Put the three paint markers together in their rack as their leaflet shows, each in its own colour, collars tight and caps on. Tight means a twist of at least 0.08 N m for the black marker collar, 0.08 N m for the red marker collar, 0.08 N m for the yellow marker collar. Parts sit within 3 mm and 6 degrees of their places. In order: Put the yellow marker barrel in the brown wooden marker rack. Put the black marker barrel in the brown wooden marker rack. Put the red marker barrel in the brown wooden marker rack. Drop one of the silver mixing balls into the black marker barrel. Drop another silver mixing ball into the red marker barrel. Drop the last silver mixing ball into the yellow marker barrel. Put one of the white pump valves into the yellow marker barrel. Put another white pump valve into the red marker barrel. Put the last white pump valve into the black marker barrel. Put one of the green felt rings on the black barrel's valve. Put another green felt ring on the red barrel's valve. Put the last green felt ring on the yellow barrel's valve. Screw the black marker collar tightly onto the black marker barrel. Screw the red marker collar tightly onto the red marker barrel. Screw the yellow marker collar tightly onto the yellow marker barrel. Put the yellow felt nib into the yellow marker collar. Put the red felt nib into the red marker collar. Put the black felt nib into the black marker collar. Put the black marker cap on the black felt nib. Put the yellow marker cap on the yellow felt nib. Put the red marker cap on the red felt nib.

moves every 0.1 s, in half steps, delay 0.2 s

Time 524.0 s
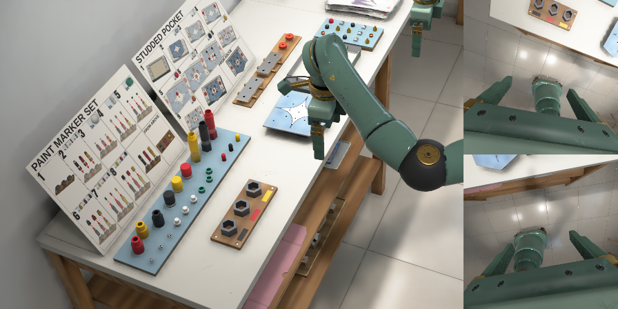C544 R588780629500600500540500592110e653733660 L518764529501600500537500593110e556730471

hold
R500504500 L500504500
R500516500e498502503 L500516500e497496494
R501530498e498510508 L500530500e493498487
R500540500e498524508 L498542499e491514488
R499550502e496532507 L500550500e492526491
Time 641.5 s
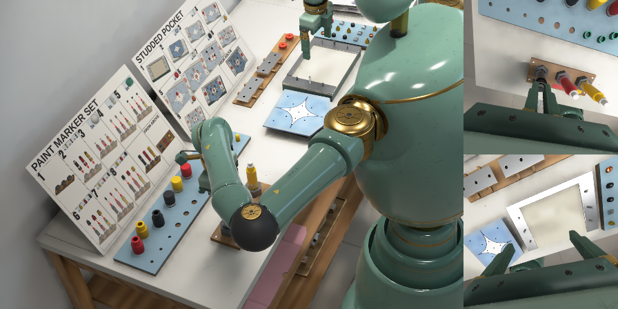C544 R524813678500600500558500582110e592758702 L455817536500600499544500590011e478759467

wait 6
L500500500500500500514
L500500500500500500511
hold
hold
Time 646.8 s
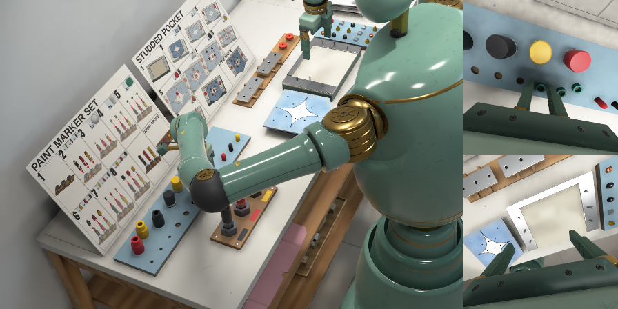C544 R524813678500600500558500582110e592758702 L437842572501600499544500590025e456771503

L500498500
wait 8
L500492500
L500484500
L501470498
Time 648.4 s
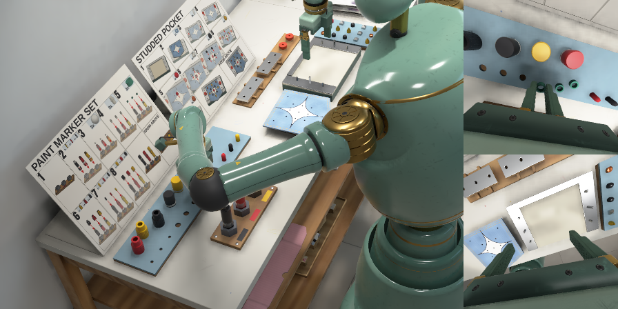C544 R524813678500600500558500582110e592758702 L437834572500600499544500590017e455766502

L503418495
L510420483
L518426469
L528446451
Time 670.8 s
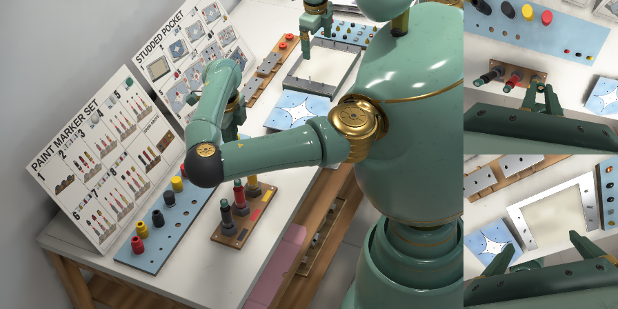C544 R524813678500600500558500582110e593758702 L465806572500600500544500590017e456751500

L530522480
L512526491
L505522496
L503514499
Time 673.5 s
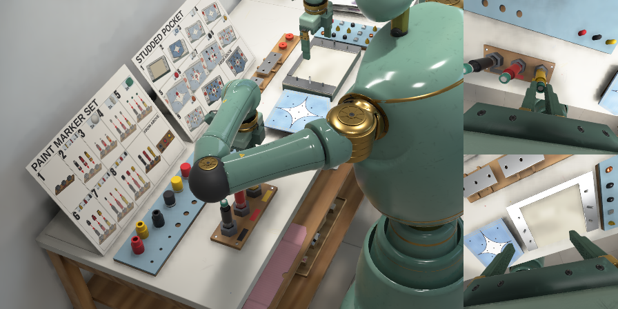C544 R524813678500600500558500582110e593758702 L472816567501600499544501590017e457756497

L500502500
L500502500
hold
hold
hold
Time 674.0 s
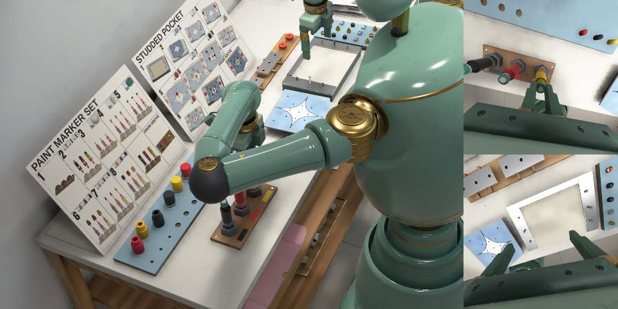C544 R524813678500600500558500582110e593758702 L472817567501600499544501590017e457756497

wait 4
L500500500500500500515
L500500500500500500511
hold
hold
hold
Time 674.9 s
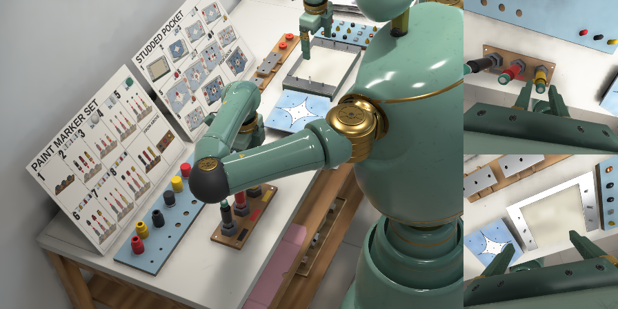C544 R524813678500600500558500582110e593758702 L472817567501600499544501590032e457756497

hold
hold
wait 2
L501490498500500500514
L501482498
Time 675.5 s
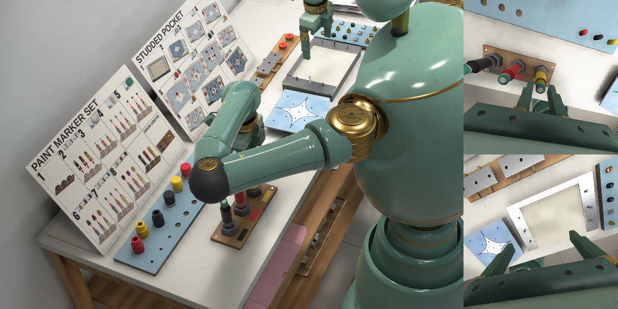C544 R524813678500600500558500582110e593758702 L472817567501600499544501590028e457756497

L495472497502496501500
L487466495500490500500
L472478489500482500500
L458492485500476500500
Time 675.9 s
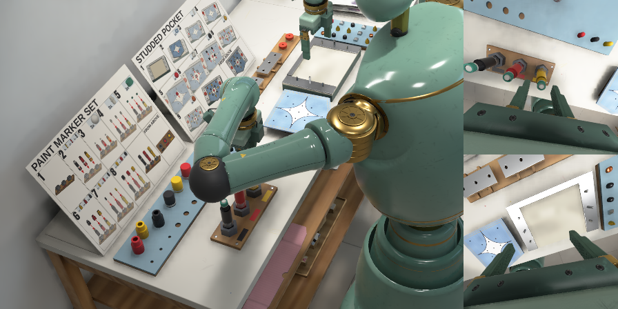C544 R524813678500600500558500582110e593758702 L470812567501600499540500591042e458753495

L451498481500472500500
L446500481500468500500
L446500481499466502500
L446500481499466502500
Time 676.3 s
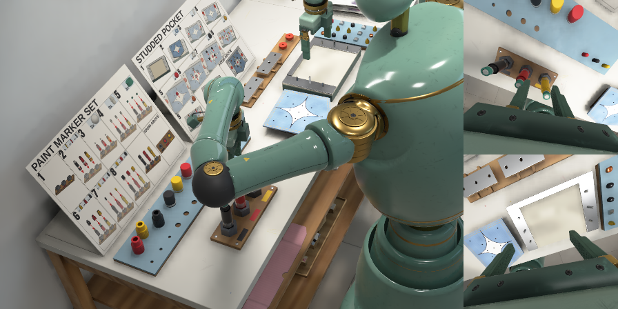C544 R524813678500600500558500582110e593758702 L460811563501600500520500598042e460754491

L445500480500466500500
L443500479500466500500
L444498477499466502500
L446498478499466502500
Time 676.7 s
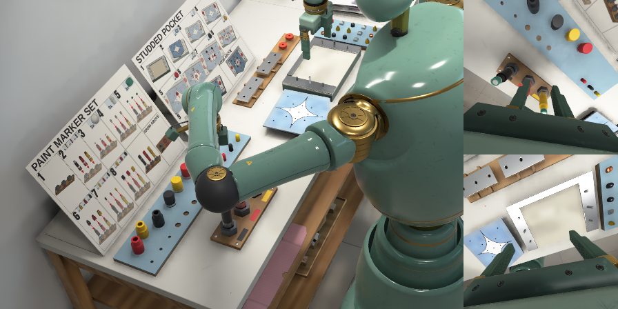C544 R524813678500600500558500582110e593758702 L447811559501600500494500600042e461754488

L446498481499468502500
L445498480499468502500
L443498479502466501500
L443500479502466501500
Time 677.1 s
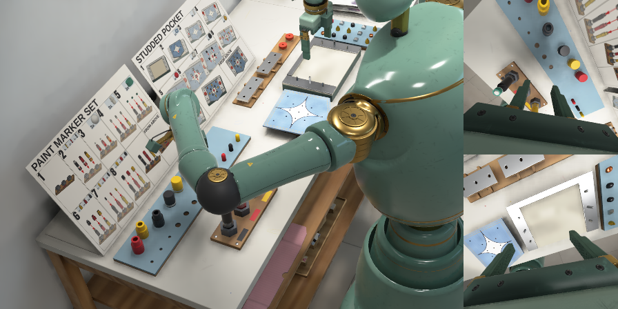C544 R524813678500600500558500582110e593758702 L435811554501600499468501595042e462754488

L445500480499468502500
L445504480499466502500
L445512480499466502500
L446524481499468502500
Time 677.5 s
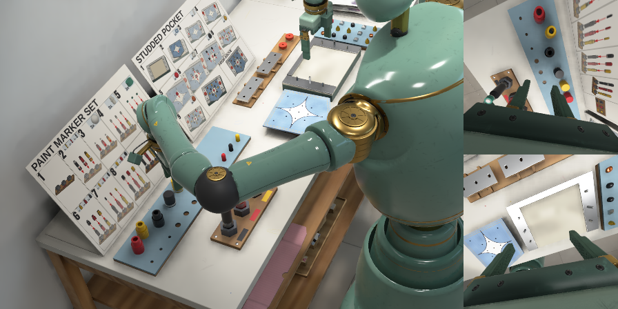C544 R524813678500600500558500582110e593758702 L422811550501600500445501583042e461754489

L453542485502474501500
L466558487502480501500
L480558491499488502500
L492548498
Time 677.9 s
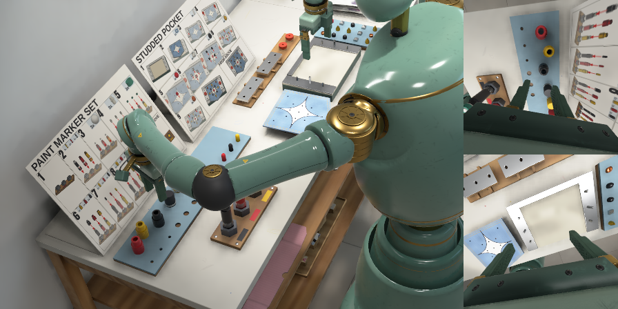C544 R524813678500600500558500582110e593758702 L412820546502600500429501570042e459757492

L499534502
L502522501
L503510499
hold
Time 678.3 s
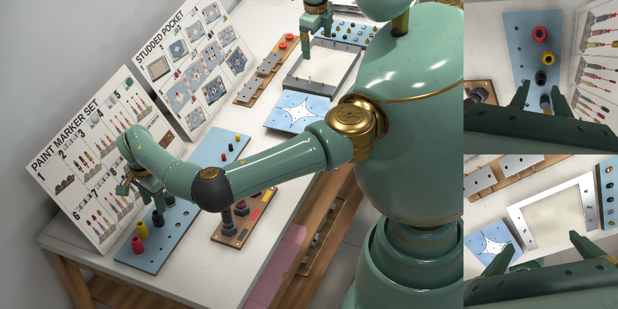C544 R524813678500600500558500582110e593758702 L410829546501600500427501569042e458760494

hold
L500498500
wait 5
L501506498
L501514498
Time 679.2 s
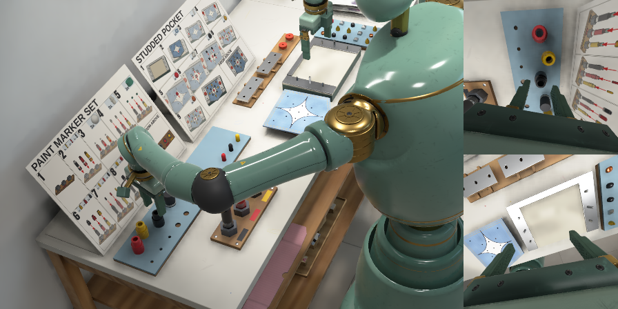C544 R524813678500600500558500582110e593758702 L410829546501600500428501569042e458760494

L501524498
L500532500
L500536500
L501536498
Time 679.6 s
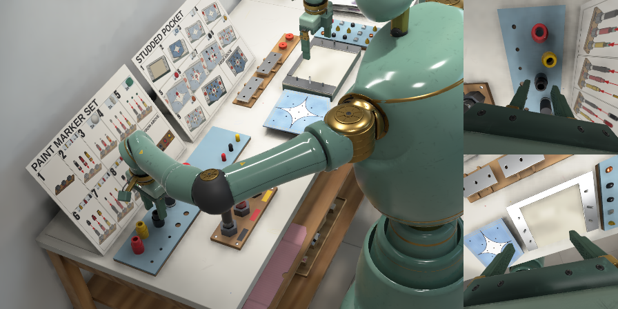C544 R524813678500600500558500582110e593758702 L410834546501600500428501569042e458762495

L501528498e498504503
L500516500
hold
hold
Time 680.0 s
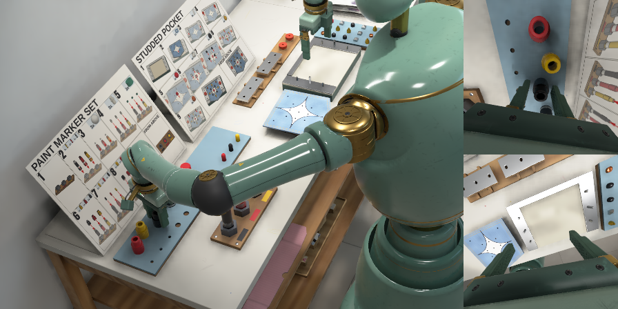C544 R524813678500600500558499582110e592758702 L410841546501600500428501569042e458764496

L501498498
hold
L500500500500498500495
hold
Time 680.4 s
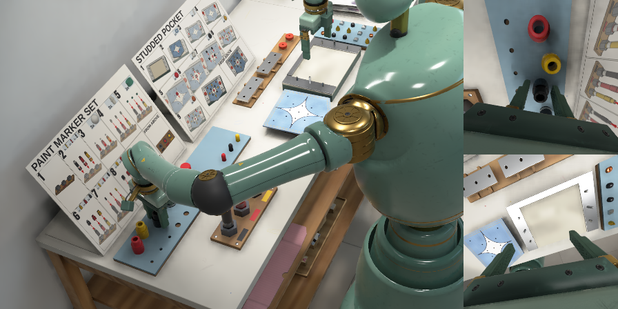C544 R524813678500600500558500582110e593758702 L410841546501600500428501569042e458764496

L500498500500500500495
L501498498
L501498498502500501495
hold
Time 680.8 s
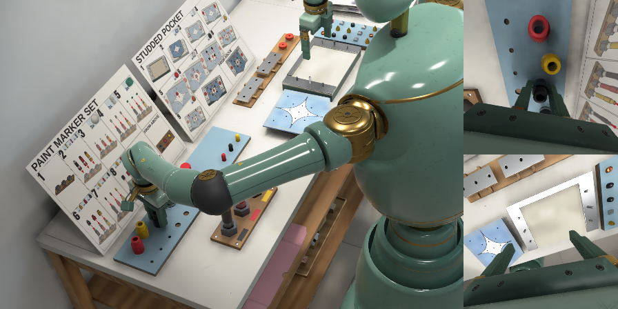C544 R524813678500600500558500582110e592758702 L410841546501600500427501569032e458764496

L502500501500500500495
hold
L500498500500500500495
hold
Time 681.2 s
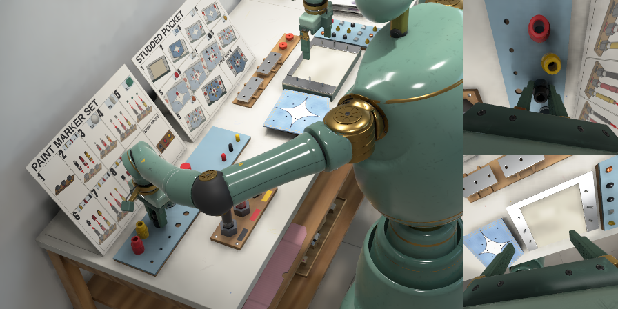C544 R524813678500600500558500582110e592758702 L410841546501600500427500568028e458764496

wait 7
L501492498
L501484498
L503472499
L503460499
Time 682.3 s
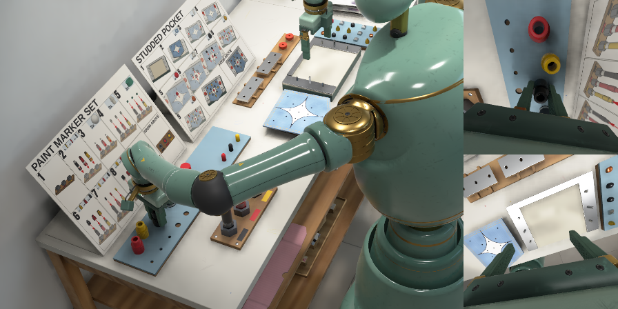C544 R524813678500600500558500582110e592758702 L410839546501600500427500568028e458763495

L500446500
L502434501
L503424499
L504418498
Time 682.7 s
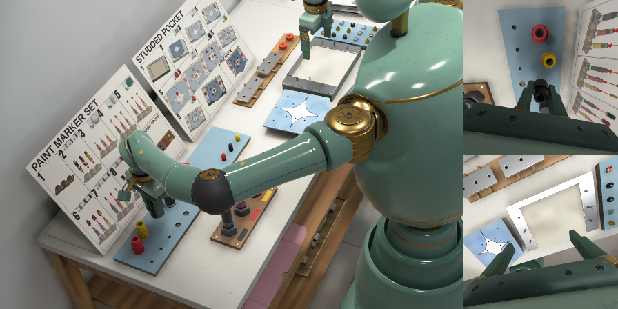C544 R524813678500600500558500582110e592758702 L410828546500600501427500569028e459760493

L515420497
L529424493
L551440487
L569460484
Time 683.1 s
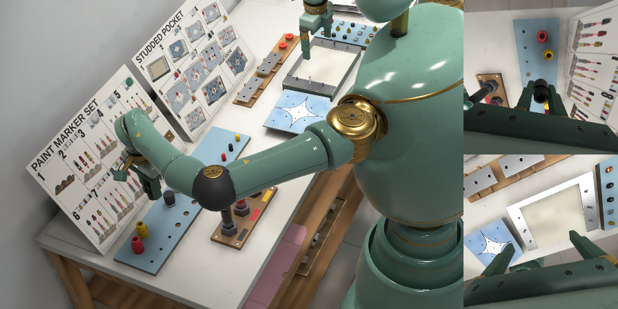C544 R524813678500600500558500582110e592758702 L414810545500600501427500568028e461754489

L579480483
L582494485
L583500483
L583502483
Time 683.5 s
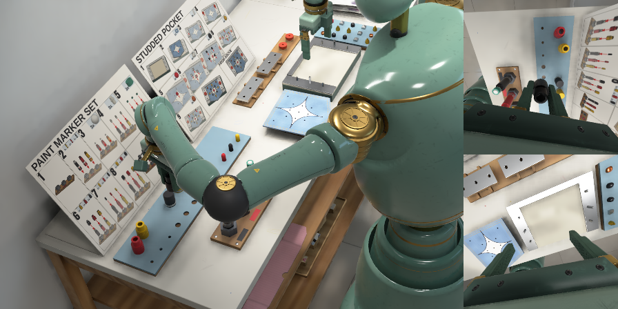C544 R524813678500600500558500582110e592758702 L430805542500600500427499569028e467754479

L586502482
L583502483
L570506487
L554514489
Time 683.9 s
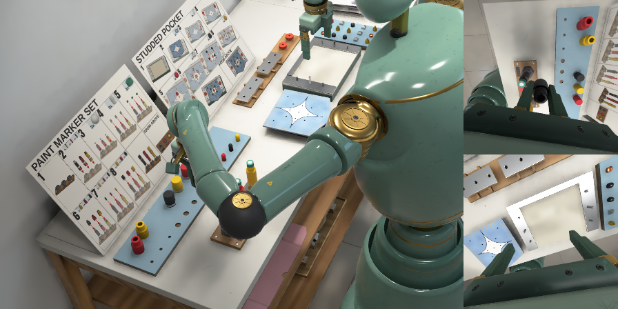C544 R524813678500600500558500582110e592758702 L448805538500600500427499569028e475757470

L533524494
L515526497
L505522498
L503514499
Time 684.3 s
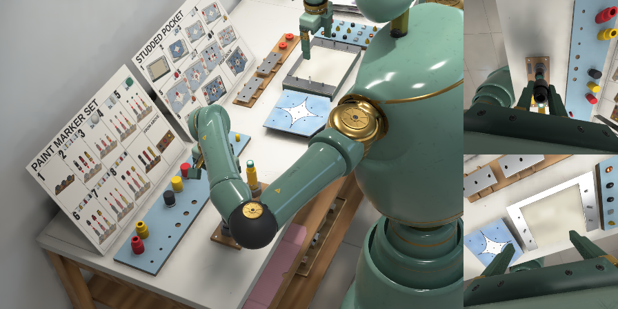C544 R524813678500600500558500582110e593758702 L456810536501600500427500568028e478758468

L503506499
hold
L500500500
hold
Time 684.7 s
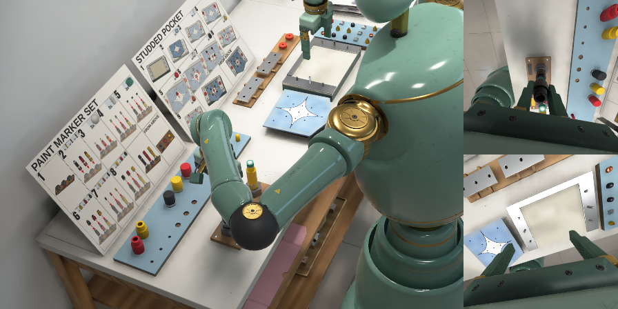C544 R524813678500600500558500582110e592758702 L456812536501600500427500568028e478759467

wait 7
L499500497
hold
L499502497
L501504498
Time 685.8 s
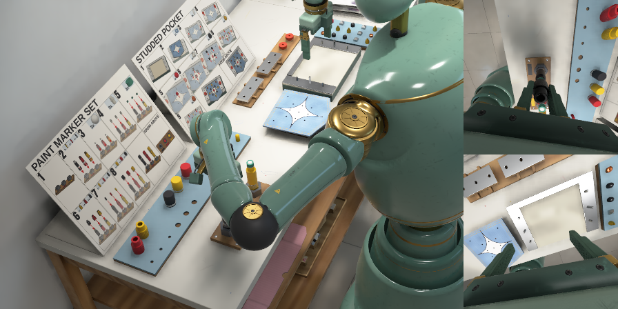C544 R524813678500600500558500582110e592758702 L456812536501600500427500568028e478759467

L501506498
L500506500
L500506500
L500506500
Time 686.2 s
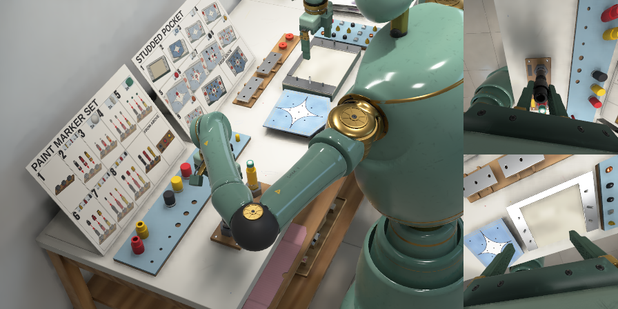C544 R524813678500600500558500582110e592758702 L455813536501600500427500568028e478759467

L501508498
L501508498
L500506500
L502506501
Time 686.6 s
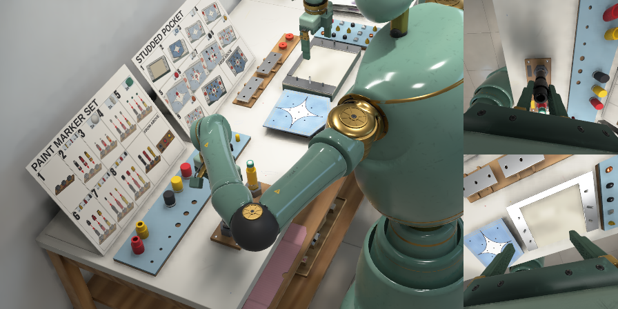C544 R524813678500600500558500582110e592758702 L455815536501600500427500568028e478759467

L502508501
L501506498
L501504498
L501504498
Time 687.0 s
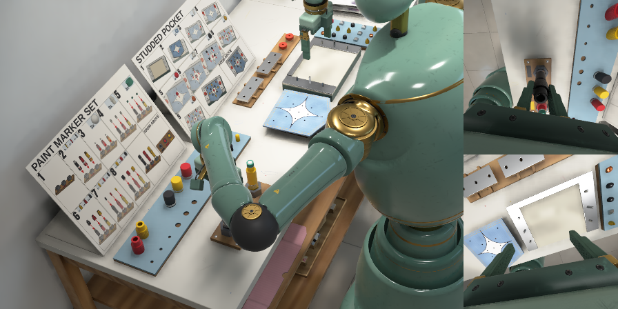C544 R524813678500600500558500582110e592758702 L455817536501600500427500568028e478759467

hold
hold
hold
hold
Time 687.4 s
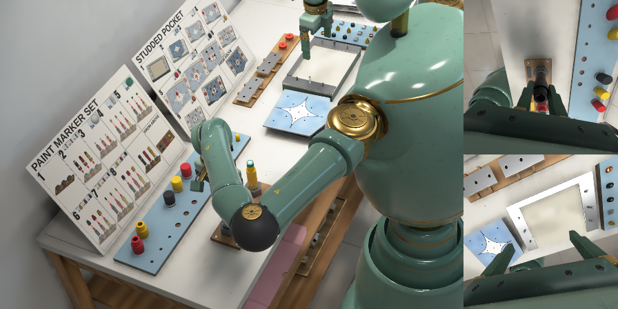C544 R524813678500600500558500582110e592758702 L455817535501600500427500569028e478759467

hold
hold
hold
hold
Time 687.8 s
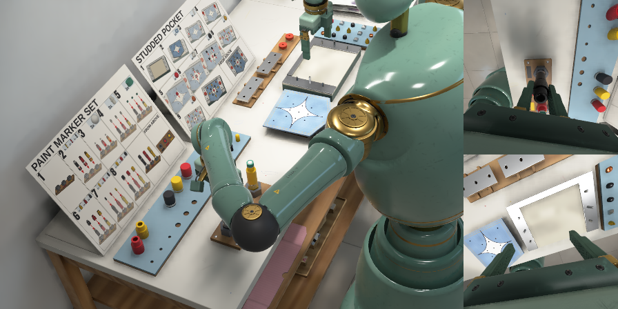C544 R524813678500600500558500582110e592758702 L455817535501600500427500568028e478759467

hold
hold
hold
hold
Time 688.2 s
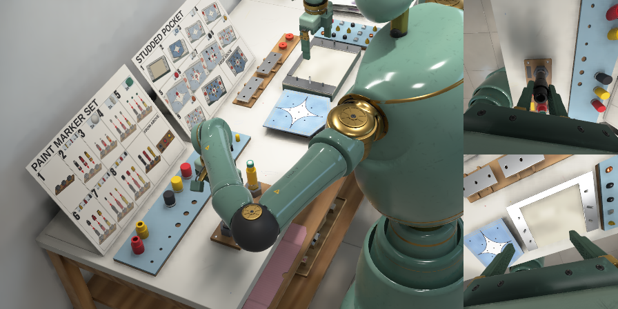C544 R524813678500600500558500582110e592758702 L455817535501600500427500568028e478759467

hold
hold
hold
L502500501
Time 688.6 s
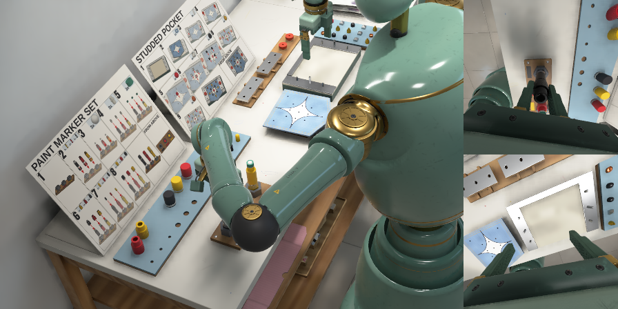C544 R524813678500600500558500582110e592758702 L455817535501600500427500568028e478759467

L502502501
L500504500
L500504500
L501504498
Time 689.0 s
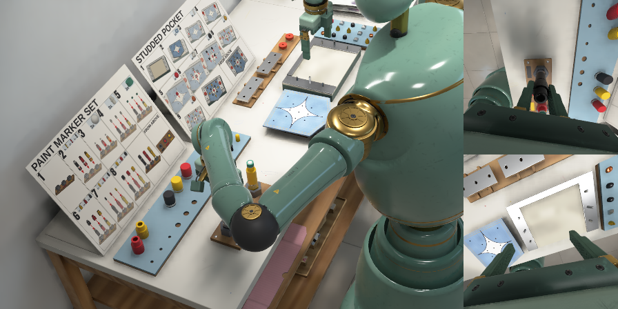C544 R524813678500600500558500582110e592758702 L455818536501600500427500569028e478759467

L501504498
L501506498
hold
hold
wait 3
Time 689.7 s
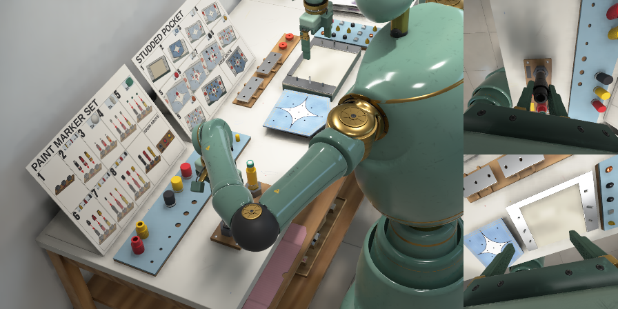C544 R524813678500600500558500582110e592758702 L456818536500600500427500569028e478759467

hold
hold
L500504500498508499500
L500504500498514499500
L501504498500510500500
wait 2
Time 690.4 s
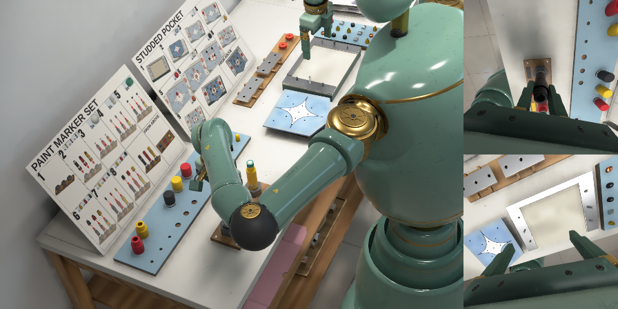C544 R524813678500600500558500582110e592758702 L455818536501600500431501573028e478759467

hold
L501504498500520500500
L501504498500542500500
L501504498500564500500
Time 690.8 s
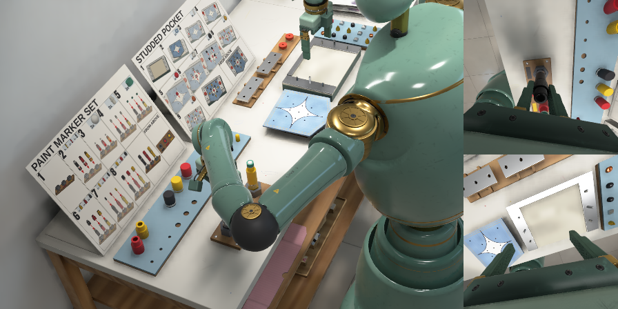C544 R524813678500600500558500582110e592758702 L455818536500600500433500575028e478759467

L501504498498580499500
L501504498498588499500
L501504498498590499500
L501504498500588500500
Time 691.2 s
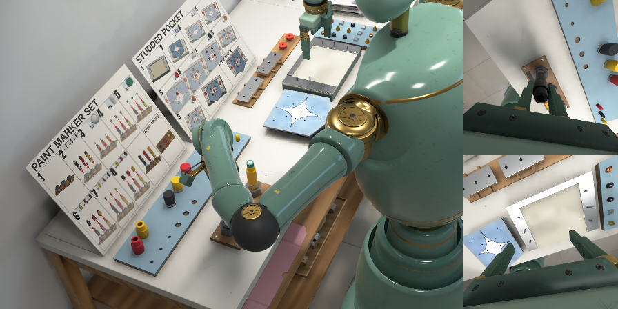C544 R524813678500600500558500582110e593758702 L455818536500600500479500598028e478759467

L499504497500590500500
L499504497498590499500
L501504498498590499500
L501504498497590501500
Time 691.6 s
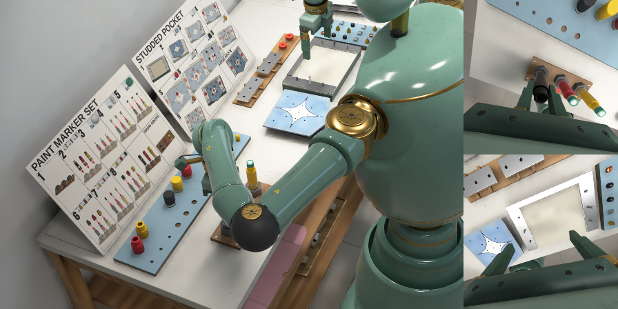C544 R524813678500600500558500582110e593758702 L456818536500600500545500589028e478759467

L501504498499590502500
L499504497500590500500
L499504497498590499500
L499504497497590501500
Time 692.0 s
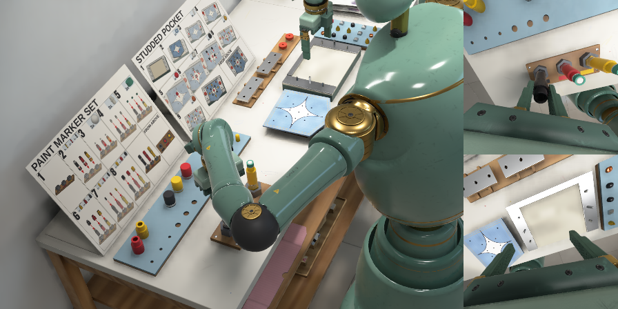C544 R524813678500600500558500582110e592758702 L456818536500600500591500541028e478759467

L499504497499586502500
L499504497499570502500
L499504497499552502500
L498504499500528500500
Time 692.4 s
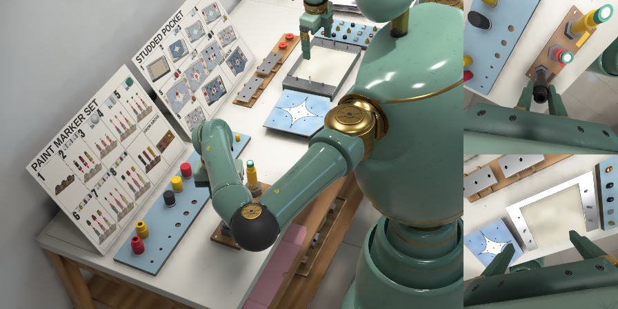C544 R524813678500600500558500582110e592758702 L456818536500600500597500478028e478759467

hold
L499504497499502502500
hold
hold
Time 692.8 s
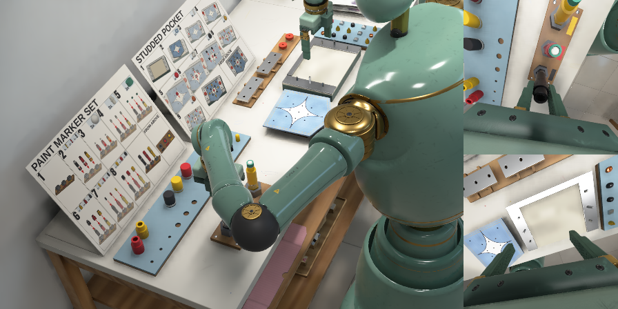C544 R524813678500600500558500582110e592758702 L456818536500600500592500461028e478759467

hold
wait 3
L498504499500518500500
L498504499500538500500
L500504500500558500500
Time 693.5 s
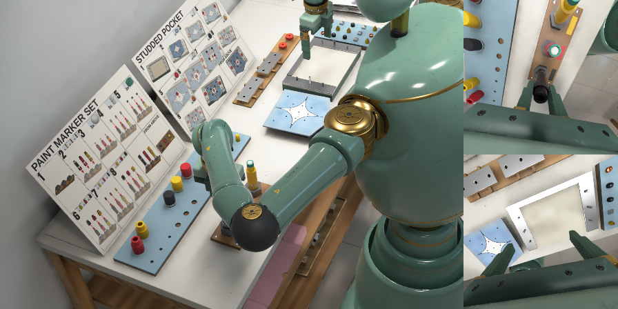C544 R524813678500600500558500582110e592758702 L456818536500600500590500456028e478759467

L501504498499574502500
L501504498499580502500
L499504497500582500500
L498504499500584500500
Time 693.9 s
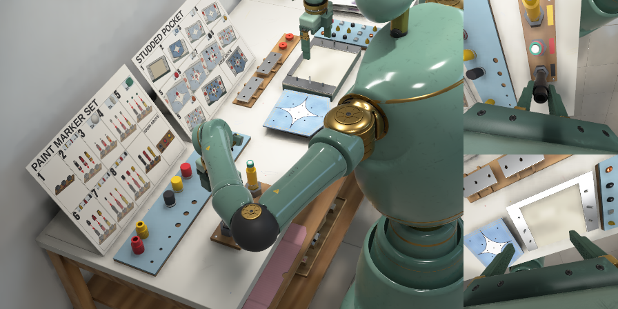C544 R524813678500600500558500582110e592758702 L456818536499600500556500417028e478759467

L501504498500582500500
L501504498500582500500
L501504498500582500500
L501504498500584500500
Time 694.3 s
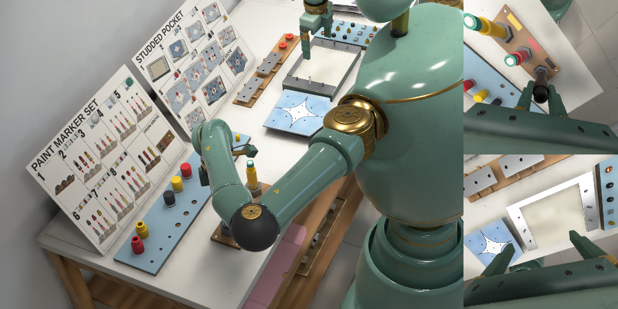C544 R524813678500600500558500582110e592758702 L456818536500600501497501400028e478759467

L501504498500584500500
L499504497500582500500
L499504497500582500500
L501504498500584500500
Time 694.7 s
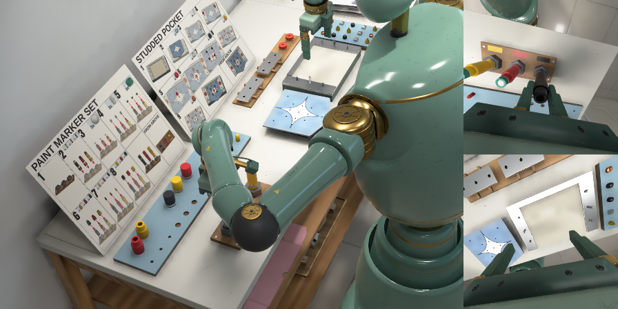C544 R524813678500600500558500582110e592758702 L456818536500600501439501421028e478759467

L500504500500584500500
L500504500500582500500
L501504498500580500500
L501504498500566500500
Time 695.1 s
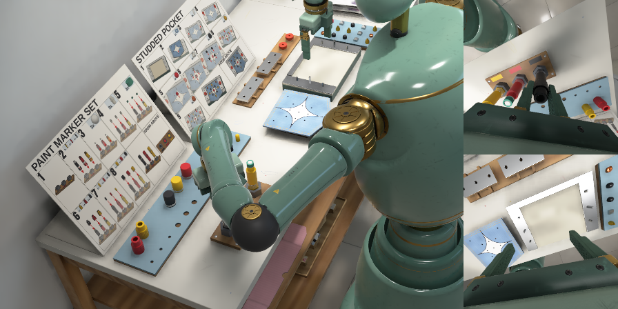C544 R524813678500600500558500582110e592758702 L456818536500600501404501472028e478759467

L499504497500546500500
L499504497500526500500
hold
hold
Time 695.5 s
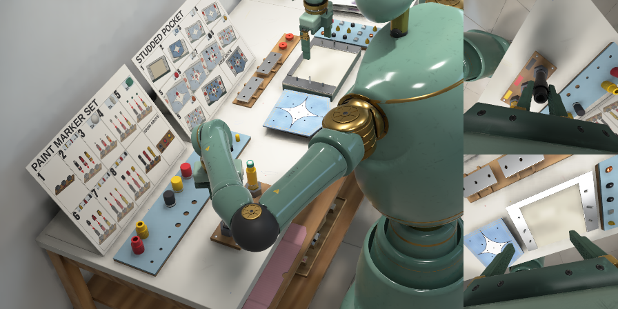C544 R524813678500600500558500582110e592758702 L456818536501600501400501508028e478759467

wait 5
L500502500497500501515
L500502500497500501511
hold
L501500498
